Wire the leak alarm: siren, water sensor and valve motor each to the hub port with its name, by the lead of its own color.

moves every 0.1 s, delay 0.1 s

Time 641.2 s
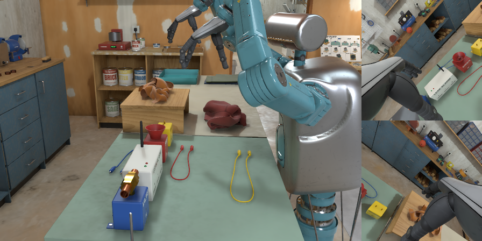C519 R504540617500600500402500520096t515488623i521606624m504606625e560542654 L518546510500600500598500480096t515512623i521394624m504394625e548547452

hold
Rm500498500
Ri498500500m500481499
Ri496500500m500456485
Ri495500500m501444462
Rm502457456
Ri498500500m502481467
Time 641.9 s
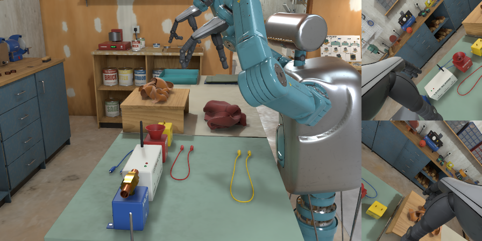C519 R504540617500600500402500520077t515488623i517605624m505554601e560542654 L518546510500600500598500480096t515512623i521394624m504394625e548547452

Rm501496486
Rm501499493
Ri499499500m500500495
R500507497501500500500t500506501i499494501e501502503
R499519491502499500500t500511501i500489501e503502507
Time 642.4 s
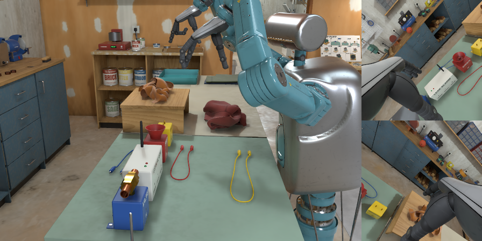C519 R504540617500600500402500520071t515488623i515604624m506544575e560542654 L518546510500600500598500480096t515512623i521394624m504394625e548547452

R498532486503499499500t500512501i500486499e504503509
R498541483504498499500t500511499i500487493e504501508
R498547481505498499500t500511494i500487486e503501506
R499549481505498499500t500513486i501488484e503499504
R500549480505498499500t500511484i501490489e497503498
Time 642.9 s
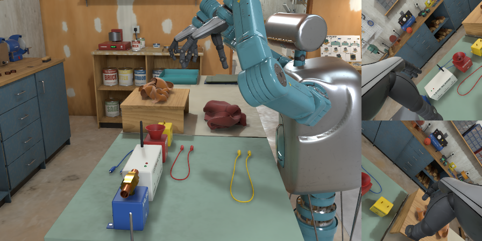C519 R503560609501600508402500517041t515507621i515582615m506544574e561542657 L518545510500600500598500480096t515512623i521394624m504394625e548547452

R499548478505498499500t500509487i501490495
R498548478505498499500t501511493i501493499
R497548479504498499500t501510498
R498548480504498499500t501504499i501495500
R499548481505498499500t500501500e486516484
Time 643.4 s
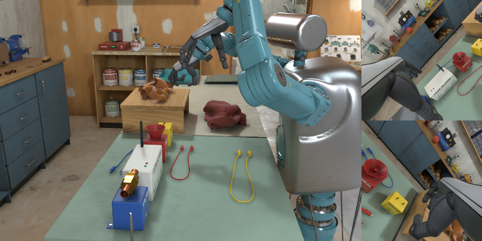C519 R502586598503598517401500514019t516523606i517570607m506544574e556548653 L518546510500600500598500480096t515512623i521394624m504394625e548547452

R499549480505498500500i500497500
R499549479505498500500t501502500
R499550480505498500500t501504500
R498551483505498499500t500502500i500498500
R497552489505498499500t500506498i501493497m500500498
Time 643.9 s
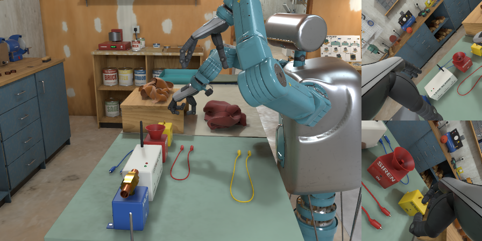C519 R502612588503596527401500510015t517526606i517567607m506544574e548559643 L518546510500600500598500480096t515512623i521394624m504394625e548547452

R497552497505498500500t500501500i500498500m500500501
R498544504504498500500i499502501m500500501
R498533508t500499501i499504502
R498519507501499500500
R499508504i500501500
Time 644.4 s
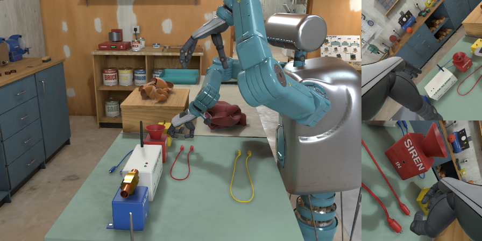C519 R500635589503594534400500508013t517527606i517566608m506544574e545572639 L518546510500600500598500480096t515512623i521394624m504394625e548547452

hold
R500500500
hold
R496504497
R490511492500501500500
R490514492
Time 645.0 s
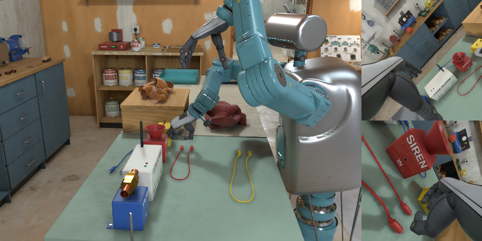C519 R500636589503594534400500507013t517528606i517567608m506544574e545574639 L518546510500600500598500480096t515512623i521394624m504394625e548547452

R495513496
R501511499
R505509500
R506508499
R506508500
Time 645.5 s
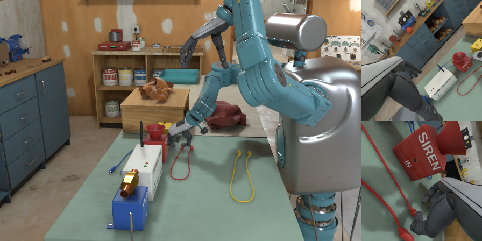C519 R498642586503594534400500508012t517528606i517567608m506544574e544578635 L518546510500600500598500480096t515512623i521394624m504394625e548547452

R504508500500500500500
Rt502498503
hold
Rt503498503
hold
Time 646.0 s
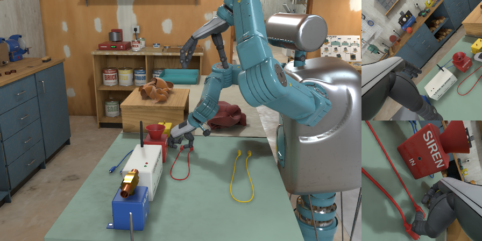C519 R499644586503594534400500508013t516528606i517567608m506544574e545579635 L518546510500600500598500480096t515512623i521394624m504394625e548547452

Rt502501500i500498500
R501503501t502505500i501495500
R500501501t501506499
Ri500495500
Ri500495500
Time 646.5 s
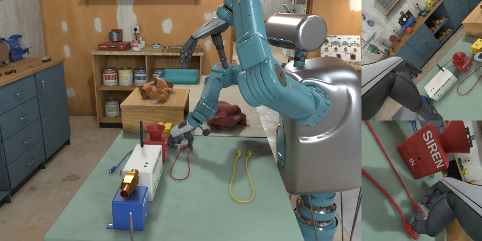C519 R499644586503594534400501508008t517531607i518563608m506544574e545579636 L518546510500600500598500480096t515512623i521394624m504394625e548547452

Ri500495500
Rt501501500i501495500
Rt501502501i501495500
hold
Rt501506497i501493496m500500499
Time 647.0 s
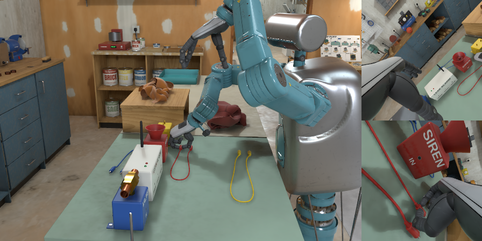C519 R499644586503594534400500508002t518534607i519557609m506544574e545579636 L518546510500600500598500480096t515512623i521394624m504394625e548547452

Rt502514491i503487490m500500497
Rt502520487i504482486
Rt502520487m500500497
Rt502522486i504481487m500500497
Rm500500497
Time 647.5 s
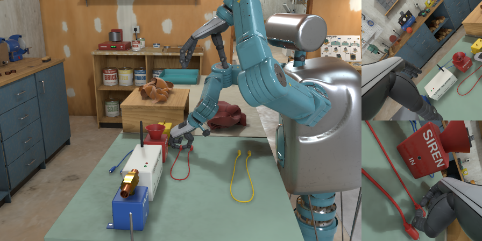C519 R499644586503594534400500508002t518533607i519556608m506544571e545579636 L518546510500600500598500480096t515512623i521394624m504394625e548547452

R500499500m500500497
R501489499500498500500e501490502
R502479497499494500500t502522485m500500497e502483507
R506477493498483500500
R511482489497473500500
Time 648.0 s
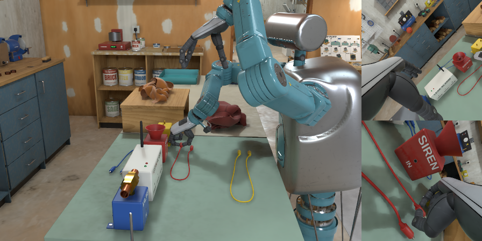C519 R500639586501594533400500504002t518533608i519556608m506544567e545575637 L518545510500600500598500480096t515512623i521394624m504394625e548547452

R513488485497469500500m500500497
R515494482497468499500
R514498480497468498500e506496517
R511499480496468498500e506497515
R505500479497467497500e504499510
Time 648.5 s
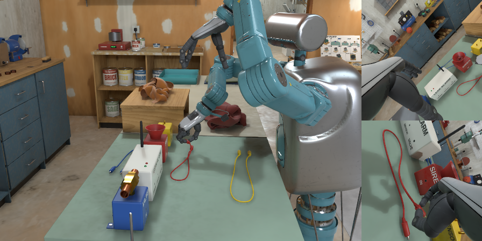C519 R506634577486596525413500451002t518533608i519556608m506544563e548571648 L518546510500600500598500480096t515512623i521394624m504394625e548547452

R498501479497467497500e502499505
R490501481497468497500
R485501484498468496500
R482502486498469496500t502516490i503486491m500501499
R480503489498471497500
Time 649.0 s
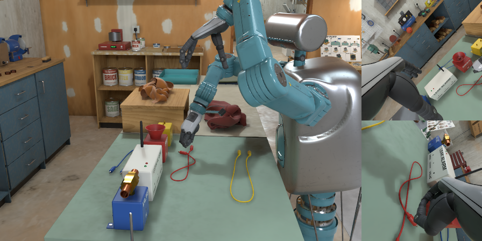C519 R504634566481598511456501410000t518540604i520550605m506544563e549570649 L518546510500600500598500480096t515512623i521394624m504394625e548547452

R505499503501507501500e501497502
Rt502518489i503484489
hold
Rt503519488
Ri504484488
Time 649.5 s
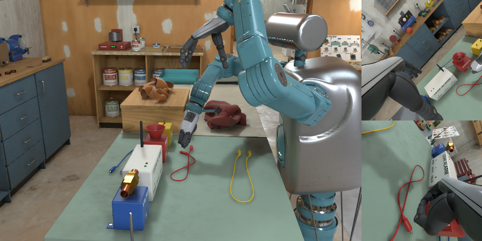C519 R503634566481598510460501408000t518540605i520549606m506545562e548570648 L518545510500600500598500480096t515512623i521394624m504394625e548547452

R501499500500500500500t502518488i503485488m500500501
R504492499t501510493i501494494m500500502
R506485499t500496500i499508500m500499507
R509478499t499488501i498516501m500497509
R510476499t499487502i497515502m500499508
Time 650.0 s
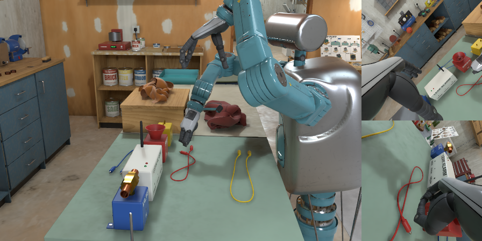C519 R504631565481598510460501408000t518541605i521551606m506544565e549569649 L518546510500600500598500480096t515512623i521394624m504394625e548547452

R508479499t500489502m500500506
R506486499t500495500
R503493500
hold
hold
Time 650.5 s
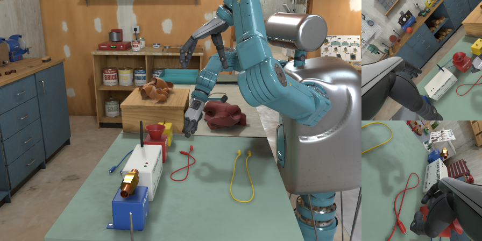C519 R508622565481598510460501408012t517527606i518566608m506543574e550563650 L518546510500600500598500480096t515512623i521394624m504394625e548547452

hold
R500500499 Lm500503500
Li498500500m500520498
Li496500500m500547483
Li495500500m502556459
Lm502541454
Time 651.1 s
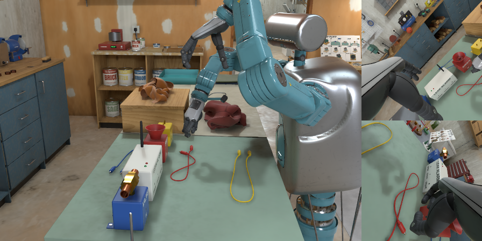C519 R508622565481598510460501408013t517527606i518566608m506543574e550563650 L518546510500600500598500480092t515512623i519394624m504416622e548547452

Li498500500m502517466
hold
hold
R503494512499500499500 L498510508499507500500t500499500i499501500e501502498
R506488526499500498500 L496521517498515501500t500494501i499507501
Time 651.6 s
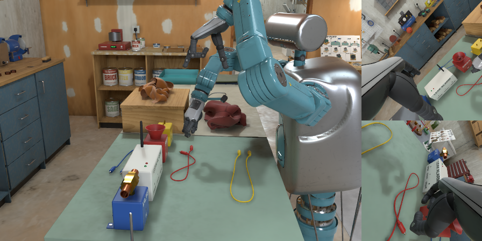C519 R508622565481598510460501408013t517527606i518566608m506543574e550563650 L518546510500600500598500480072t515512623i516395624m506457575e548547452

R508482538498500497500e520491534 L493531525497521501500t500488501i500511501
R510479543498500496500 L491537529496525502500t500486500i500514499
R510478547498500496500 L492540530496528502500t500487496i500513492
R511479548499500496500 L494540530496528503500t500488489i500513485
R511479549499500496500 L494540531497528503500t500488484i501511485
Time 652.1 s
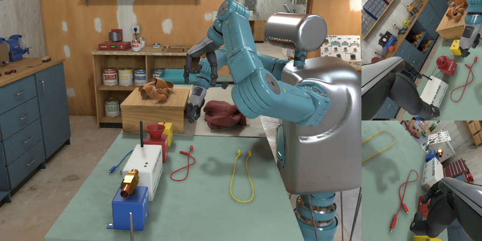C519 R512613584486599506460500408013t517527606i518566608m506543574e561561667 L514562522496600494583500444048t516497623i515412623m506457575e544554451

R511478549498500496500e533498530 L494540532498528503500t500491486i501510490
R511479549498500496500 L493540531498528504500t501489491i502511496
R512479548499500496500 L492539530498528505500t501489497i501510499e489519507
R512479548499500495500 L491540530498528504500i501505500e487520511
R512479548498500495500 L491540531499528504500t500498500i500504500e486521514
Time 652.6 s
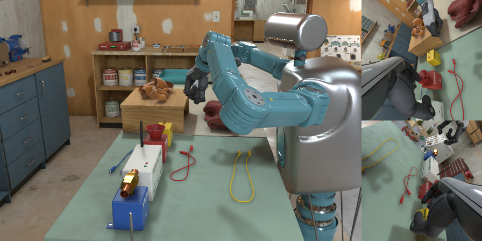C519 R519602610492600503460500408013t517527606i518566608m506543574e578561683 L510583539486599493544500410021t517480607i517430608m506457575e538565455

R511479549498500495500 L492542530500528505500e487522515
R510479547499500496500 L492542529500528505500t500501500
R508482539499500497500 L491541529500528505500t500497500
R506487529499500497500 L490541530501528505500t501496500
R503493516 L491541530501528505500t500497499i500504499m500500499
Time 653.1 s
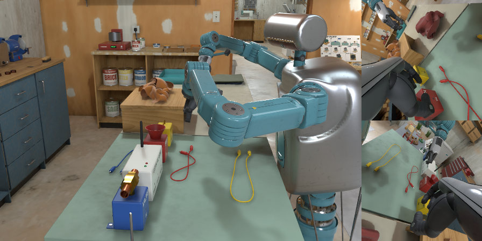C519 R524591633498600500460499409013t517527606i518566608m506543574e591563691 L505605555476597501493500400016t517476607i517433608m506457575e530577464

L491542529502528505500t500499500i500500499
L492543527502528505500t500498499i500503499
L494542524503527505500t501499500i500498500
L496535518502520504500
L497526511501511502500m500500501e499511513
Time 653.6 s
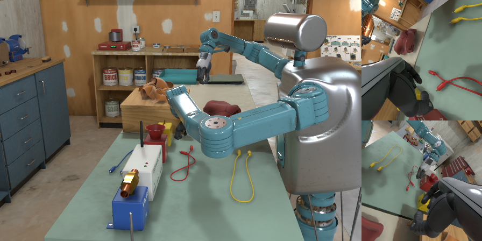C519 R525589637500600499460500409013t517527606i518566608m506543574e593563691 L501627571473595518445500416011t517472606i518435607m506457574e525591479

L499514504t500501500
L500504501500501501500
hold
R500500500
hold
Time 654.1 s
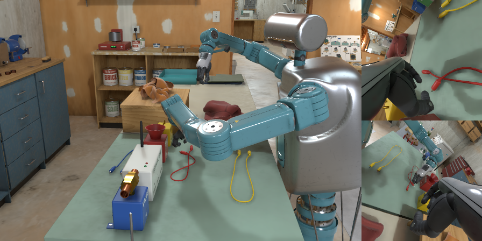C519 R525589637500600500460500409013t517527606i518566608m506543574e593563691 L500635574473594521437500422013t518473606i518433607m506457575e524594483

hold
L503509493500498500500
L505517488501497500500
L504519490
L501515497
L501512502
